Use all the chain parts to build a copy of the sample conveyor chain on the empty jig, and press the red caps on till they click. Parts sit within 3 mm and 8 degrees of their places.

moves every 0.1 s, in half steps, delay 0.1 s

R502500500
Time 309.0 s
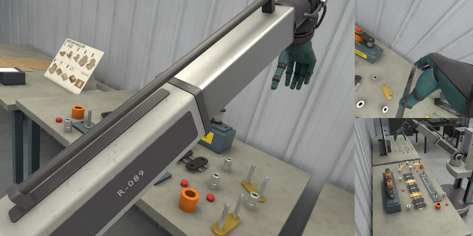C521 R582530426500600500568500573093t515490622i521603619m504605623r487605619l472601598e551495389

hold
R502502500
Re500500500
hold
Re498498500
Re500500500
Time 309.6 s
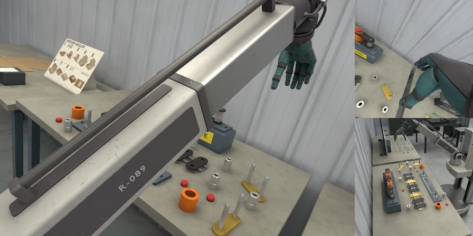C521 R582530426500600500568500573093t515490622i521603619m504605623r487605619l472601598e551495389

Re500496498
Re500498500
Re496496500
Re498496500
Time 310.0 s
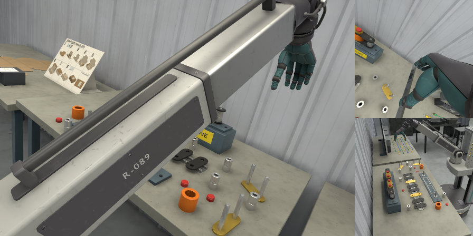C521 R582530426500600500568500573093t515490622i521603619m504605623r487605619l472601598e551494389

Re498496500
Re498494498
Re498496498
Re498496498
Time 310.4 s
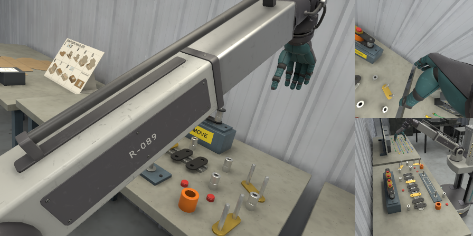C521 R582530426500600500568500573093t515490622i521603619m504605623r487605619l472601598e550493388

Re498496500
Re498494498
Re498496500
Re498494498
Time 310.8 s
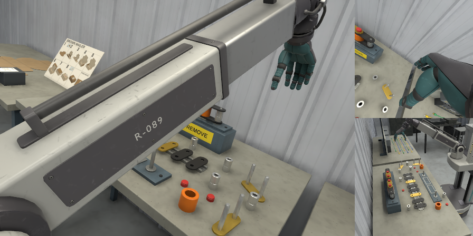C521 R582530426500600500568500573093t515490622i521603619m504605623r487605619l472601598e550492388

Re498496500
R502498500
Re500496498
Re500496498
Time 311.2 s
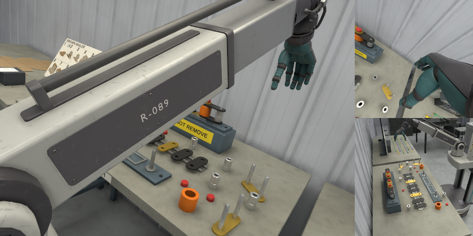C521 R582530426500600500568500573093t515490622i521603619m504605623r487605619l472601598e550491388

hold
hold
hold
hold
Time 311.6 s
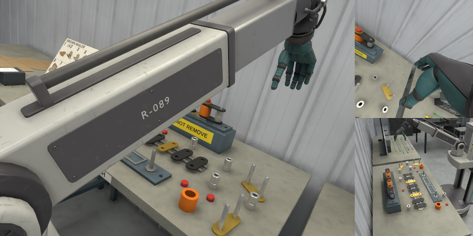C521 R582530426500600500568500573093t515490622i521603619m504605623r487605619l472601598e550491388

R504528500500524500500
R506556500500548500500
R506566500500558500500
R506566500500558500500
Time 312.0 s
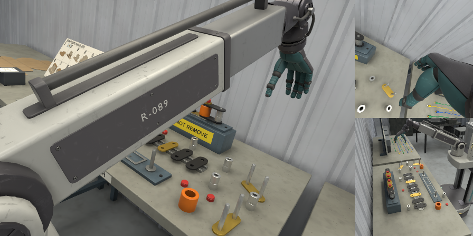C521 R582539426500600500586500551093t515490622i521603619m504605623r487605619l472602598e545499392

R506566500500558500500
R506566500498558500500
R508566500498558500500
R508566500500558498500
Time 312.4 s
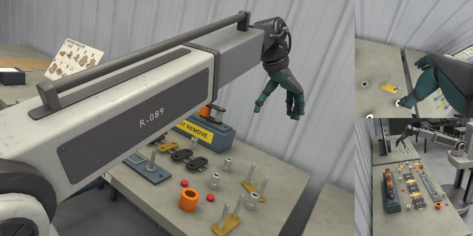C521 R583553426499600500599501510093t515490622i521603619m504605623r487605619l472602598e542511401

R506566500500558498500
R506566500498558500500
R508568500498558500500
R506566502500556500500
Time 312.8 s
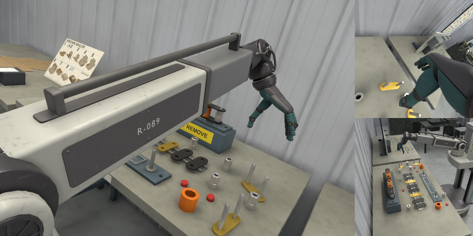C521 R585568426500600500594500467093t515490622i521603619m504605623r487605619l472602598e543524412

R506566500500556500500
R508566500498558502500
R508564500498558502500
R506564500500556500500
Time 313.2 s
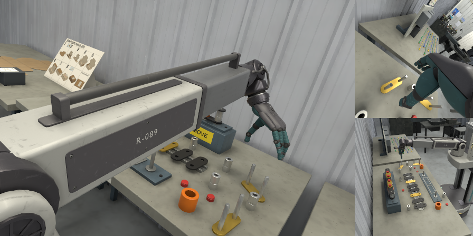C521 R585582426500600500572500430093t515490622i521603619m504605623r487605619l472602598e549536423

R506564498500556500500
R506560498498552502500
R506536500498532502500
R504510500
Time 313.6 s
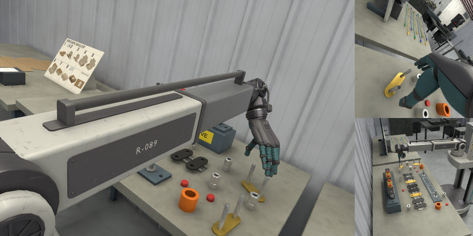C521 R586594426500600500543500410093t515490622i521603619m504605623r487605619l472602598e556546429

hold
hold
hold
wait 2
R512520502
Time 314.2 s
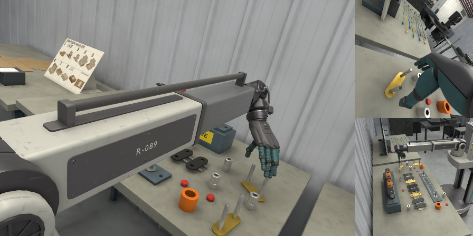C521 R586594426500600499543500410093t515490622i521603619m504605623r487605619l472602598e557546429

R522540506502498500500
R520544506
R510538502
R504524500
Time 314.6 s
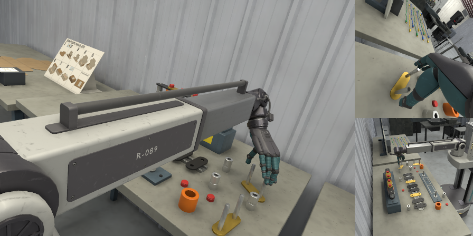C521 R590603427500600500544500410093t515490622i521603619m504605623r487605619l472602598e559553430

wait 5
R502500498
hold
hold
hold
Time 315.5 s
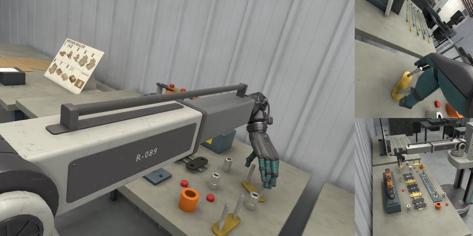C521 R590604427500600500544500410093t515490622i521603619m504605623r487605619l472601598e559554430

Rt500503500i500497501m500497500r500497500l500498501
Rt500507500i500494502m500493500r500493500l500495503
Rt500510500i500491503m500490500r500490500l500493504
Rt500511500i500490503m500489500r500489500l500494503
Rt500511500i500489502m500489500r500489500l501493503
Rt500511500i500489501m500501500r500489500l501492503
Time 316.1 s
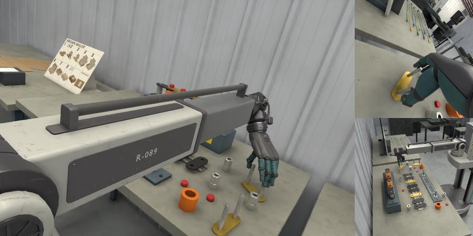C521 R590604427500600500544500410079t515501622i521593622m504596623r488594620l472594602e559554430

Rt500499500i500489501r500489500l501491503
Rr500489500l500491503
Ri500494500r500496500l500492502
Ri500497500r500496500l500498501
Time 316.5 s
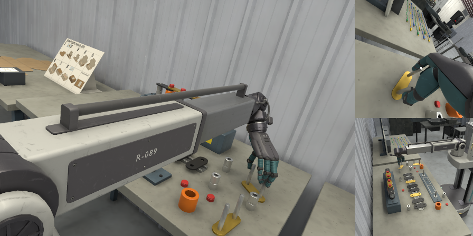C521 R590604427500600500544500410073t515501622i521581623m504598623r488580620l472584606e559554430

Rl500497501
Rt500505500m500498500r500504500l500504499
Rt500514500i500496500m500495500
Rt501522499i500491499m500493500
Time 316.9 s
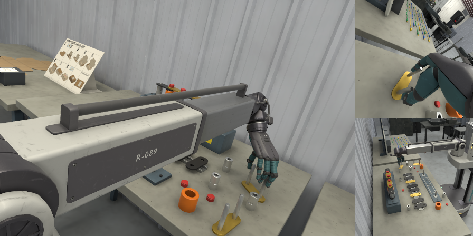C521 R590604427500600500544500410069t515504622i521578623m504598623r488582620l472584606e559554430

Rt501521498i500490499m500492500
Rt500522497i500489498m501485500r500499500l500499500
Rt500519498m501482500r500495500l500496501
Ri500495499m501480500l500495501
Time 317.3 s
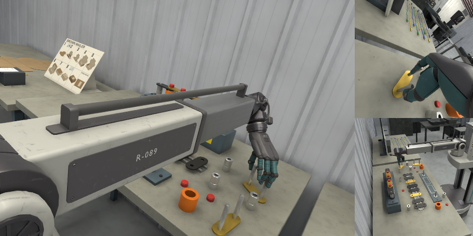C521 R590604427500600500544500410059t516509622i521566621m503601622r488582620l472584606e559554430

Rt499518498
hold
hold
R488478504500478500500
R470458508500456500500
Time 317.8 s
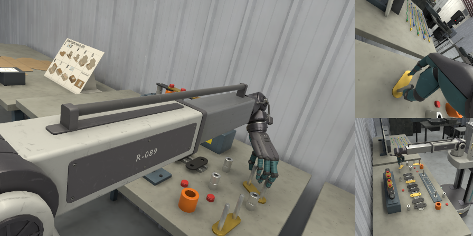C521 R590603427500600501546501411058t516510623i521564621m503601622r488579620l472580607e557552429

R448460512500446498500
R432472516500442498500
R426484518500442500500
R424492518500442500500
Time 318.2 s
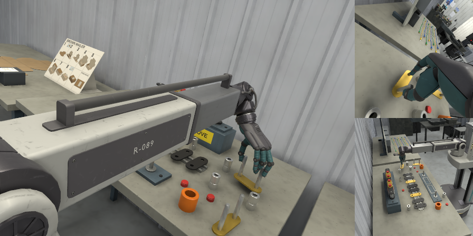C521 R577596430500600500578500437058t516510623i521564621m503601622r488579620l472580607e538547423

R424496518500442500500
R424496520500442500500t498518496m502480500
R424496520500442500500
R426496518500444502500
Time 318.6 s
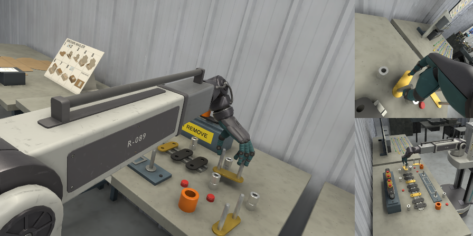C521 R561596435501600500597499476057t516510623i521564621m503601622r488579620l472580607e519547414

R426496518502444502500t497517497m501482501
R426496520502442502500
R426496520502442502500m501480500
R424496520500442502500t498516497m501478500
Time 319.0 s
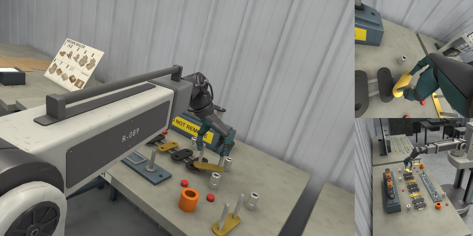C521 R546595438500600500599500514057t515511623i521564621m504602622r488579620l472580607e509547408

R424496518500442500500
R426496518502442502500
R428496520502444502500
R426496520502442502500
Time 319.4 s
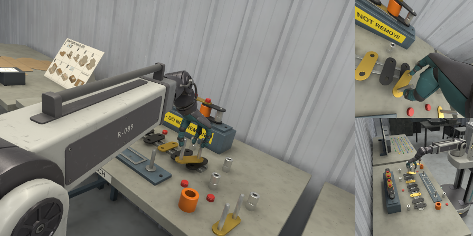C521 R527595443501600500580500560057t514511623i521564621m504602622r488579620l472580607e497547400

R424496520500442502500
R426494520500442502500
R426494522502442502500
R428496520502442504500
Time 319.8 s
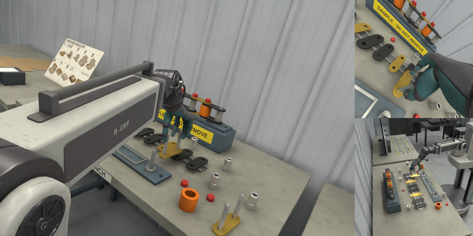C521 R510594448501600499547500588057t515511623i521564621m504602622r488579620l472580607e491546398

R428496520500442504500
R426496520500442504500
R426496520500442502500
R426496520500442502500t500516497
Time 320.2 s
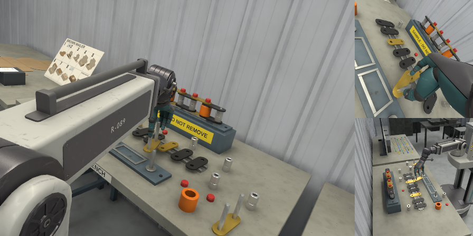C521 R495594452501600500511500599057t514511623i521564621m504602622r488579620l472580607e489546400

R426494522500442504500
R426496522500442504500
R426496520500442504500
R424496520500442504500
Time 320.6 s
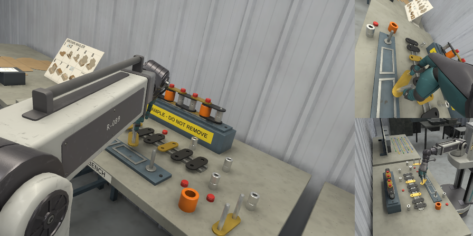C521 R477593456501600500462501593057t515510623i521564621m504601622r488579620l472580607e484545409

R426496522498442502500
R426498522498442502500
R432504518500446504500
R444510514500452504500
